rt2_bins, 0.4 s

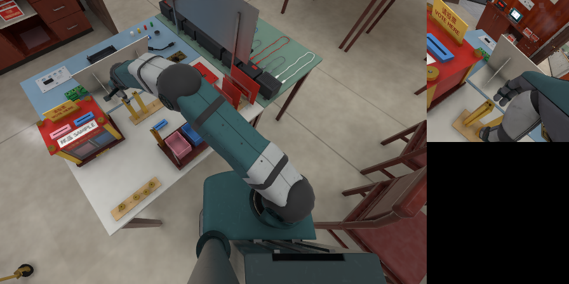R 522 579 1033, -6 4 -100, 71 70 -1, 52, tips 15 14 124, 21 80 125, 4 81 125. Base. Head 0 66. Camera 0 173 1717, 41 0 -91, 0 -100 0

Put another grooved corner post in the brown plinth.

0 152 150 107 128 128 126 118 128 128 128 128 128 128 128 128 128 128 128 128 128 128
